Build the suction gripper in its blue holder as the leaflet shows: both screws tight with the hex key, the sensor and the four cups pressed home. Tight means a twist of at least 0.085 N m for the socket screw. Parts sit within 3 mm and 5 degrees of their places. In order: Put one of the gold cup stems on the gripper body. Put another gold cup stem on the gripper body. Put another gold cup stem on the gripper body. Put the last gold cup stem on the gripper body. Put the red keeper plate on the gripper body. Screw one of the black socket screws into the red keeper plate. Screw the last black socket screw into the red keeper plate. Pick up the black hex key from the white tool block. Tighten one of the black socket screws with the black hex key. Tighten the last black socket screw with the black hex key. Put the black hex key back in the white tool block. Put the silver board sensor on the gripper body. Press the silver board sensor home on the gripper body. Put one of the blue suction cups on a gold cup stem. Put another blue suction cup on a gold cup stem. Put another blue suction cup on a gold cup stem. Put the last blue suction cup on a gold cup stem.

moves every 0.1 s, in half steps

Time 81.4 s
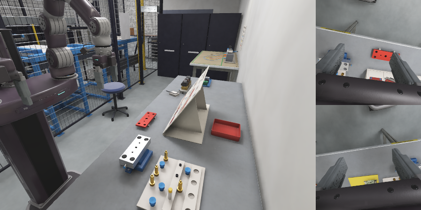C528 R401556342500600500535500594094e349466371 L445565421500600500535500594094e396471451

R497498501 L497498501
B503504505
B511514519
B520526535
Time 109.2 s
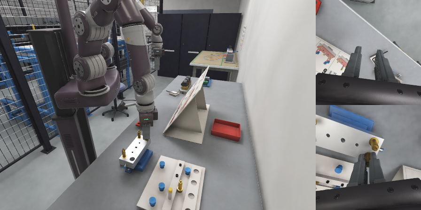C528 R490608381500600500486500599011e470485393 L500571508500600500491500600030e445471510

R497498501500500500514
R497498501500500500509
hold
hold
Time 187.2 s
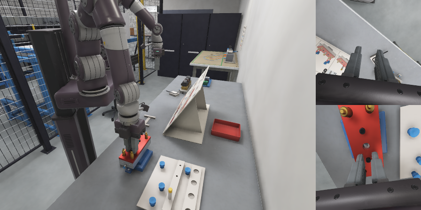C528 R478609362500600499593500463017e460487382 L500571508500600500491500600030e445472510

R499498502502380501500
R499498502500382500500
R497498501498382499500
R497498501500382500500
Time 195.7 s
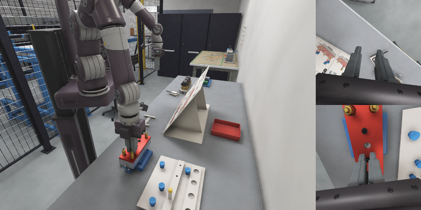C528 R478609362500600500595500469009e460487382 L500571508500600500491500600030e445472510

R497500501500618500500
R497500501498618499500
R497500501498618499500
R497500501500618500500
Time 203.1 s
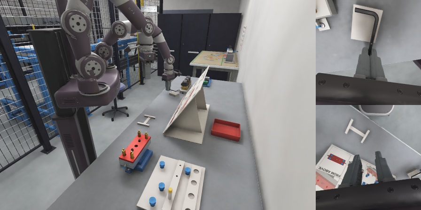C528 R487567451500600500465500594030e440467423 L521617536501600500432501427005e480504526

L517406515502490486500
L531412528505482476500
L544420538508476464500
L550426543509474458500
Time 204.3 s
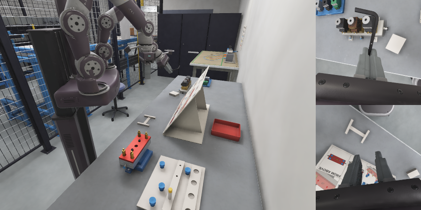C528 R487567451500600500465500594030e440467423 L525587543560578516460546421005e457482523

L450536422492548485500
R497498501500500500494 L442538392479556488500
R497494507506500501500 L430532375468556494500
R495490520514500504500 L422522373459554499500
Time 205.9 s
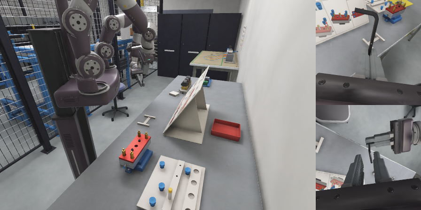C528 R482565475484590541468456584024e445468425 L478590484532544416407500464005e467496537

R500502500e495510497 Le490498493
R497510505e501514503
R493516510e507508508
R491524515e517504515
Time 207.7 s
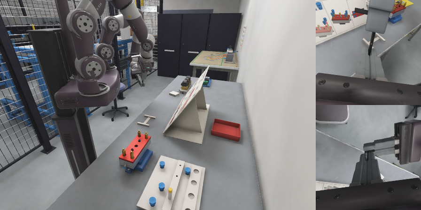C528 R479578481484590541468456584004e452473432 L478590484532545417407500464005e465496536

L498498499500500500519
hold
hold
hold
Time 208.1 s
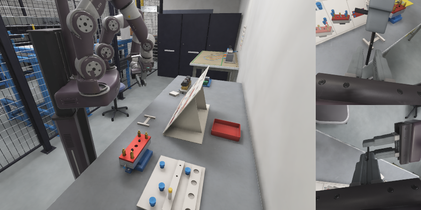C528 R479578481484590541468456584004e452473432 L478590484532545417407500464024e465496536

L497498503
L493494510
R502502492 L488486521
R504506482 L485480533
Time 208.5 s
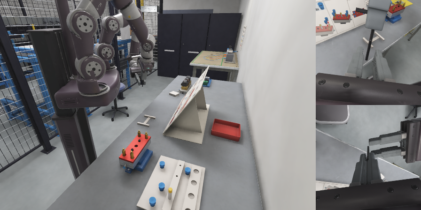C528 R480578480484590541468456584004e452473432 L477588488532545417407500464024e463494539

R506510463498496499500 L485482533
R505510441496488498500 L489486524
R502506415493478497500 L494492513
R495500392490468493500 L497496503
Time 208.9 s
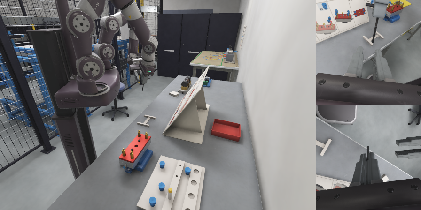C528 R481580469481591538460458582004e453473428 L475586492532544417407500464024e458491543

R490494379486460491500
R488492369485456491500
R490492365485454491500
R492494364485452491500
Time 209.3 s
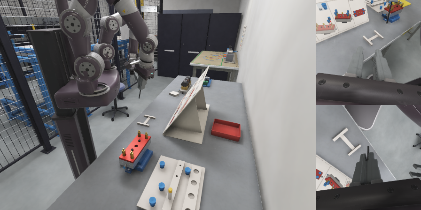C528 R479578438479595523431469565004e448471420 L475586492532544416407500464024e458491543

R492494364485452489500
R495492363486454487500
R497490364487454485500
R494488365487454485500
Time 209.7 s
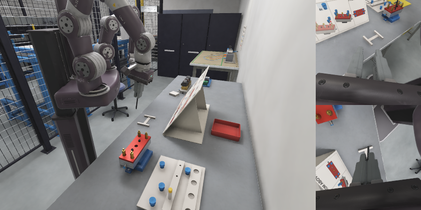C528 R479576409483598510410481540004e443470415 L475586492532545416407500464024e458491543

R492488366489454486500
R494488365491452487500
R497490369493454486500
R498492376493456486500
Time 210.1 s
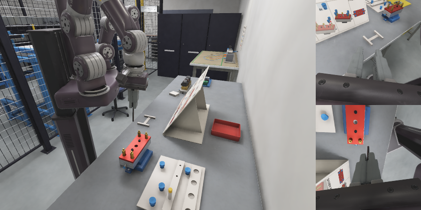C528 R478574381493600503401493508004e441469410 L475586492532545416407500464024e458491543

R499496389495462487500
R498502409496468489500
R499518436497476492500
R500540462495486496500
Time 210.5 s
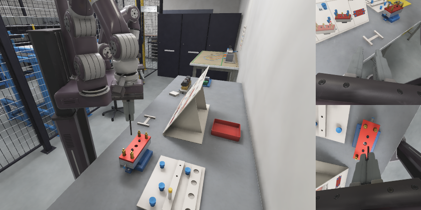C528 R478577364499600501401500487004e444471402 L475586492532545417407500464024e458491543

R500546480497492497500
R501538494
R500522500
hold
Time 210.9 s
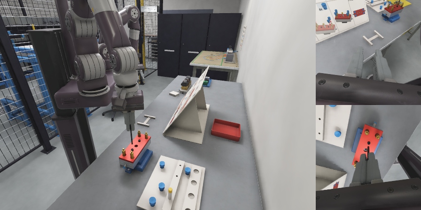C528 R478584363500600501401500484004e448474396 L475586492532545417407500464024e458491543

hold
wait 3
R500498500
hold
hold
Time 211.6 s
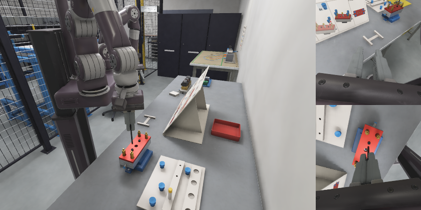C528 R478584363500600500401500484004e448474396 L475586492532545417407500464024e458491543

hold
R500502500
R498504499500498500500
R498506499500494500500
R498508499500494500500
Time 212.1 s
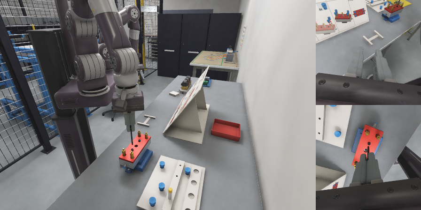C528 R478585362500600501402500483004e449475396 L475586492532545417407500464024e458491543

R498508499499494502500
R496508498499494502500
R498508499498494499500
R498508499498494499500
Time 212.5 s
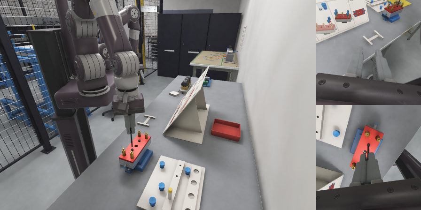C528 R478587362500600500402500478004e450476395 L475586492532545417407500464024e458491543

R498508499500494500500
R498506499500494500500
R498506499
R497504501500498500500
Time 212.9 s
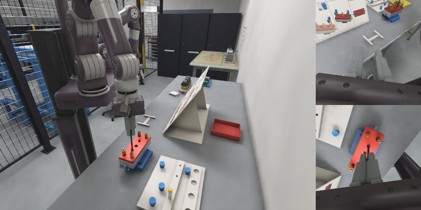C528 R478589362500600500403500474004e451476394 L475586492532545417407500464024e458491543

R497504501
R497504501
R498504499
R498504499
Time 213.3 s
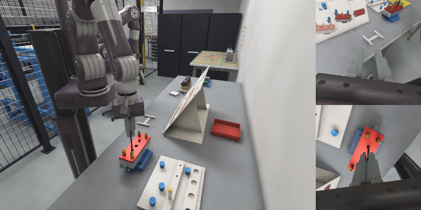C528 R478590362499600500403499474004e451477393 L475586492532545417407500464024e458491543

R500504500
R499498502
hold
hold
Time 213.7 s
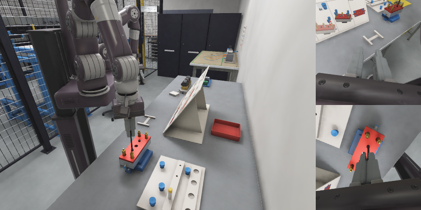C528 R478590362500600500403499474004e451477393 L475586492532545417407500464024e458491543

R498500499
hold
hold
R499498502500538500500
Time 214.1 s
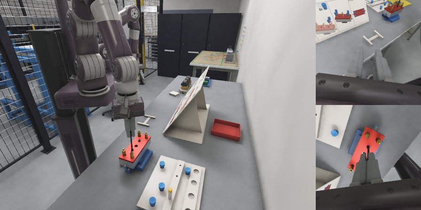C528 R478590362500600500403500474004e451477393 L475586492532545417407500464024e458491543

R497498501500578500500
R498498499500592500500
R497500501500592500500
R499500502500592500500
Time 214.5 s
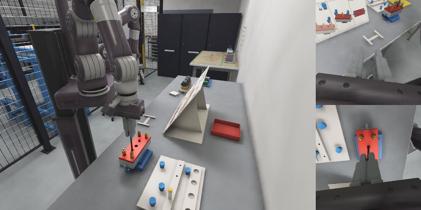C528 R478590362500600500407500536004e451477393 L475586492532545417407500464024e458491543

R497498501500592500500
R497498501500592500500
R499498502500592500500
R499500502500592500500
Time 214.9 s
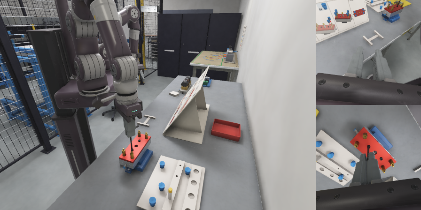C528 R477590362500600500451500587004e451477393 L475586492532545417407500464024e458491543

R499500502500592500500
R497498501500592500500
R497498501500592500500
R499500502500584500500
